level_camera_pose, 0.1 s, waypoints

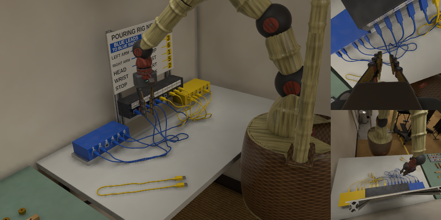R -115 684 1381, 0 100 0, 91 0 42, 24. Base. Camera 864, -2 44 90, 100 6 0
R471671595500600500591500542024 B500500500

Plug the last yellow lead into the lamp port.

R474671590500600500597500525024
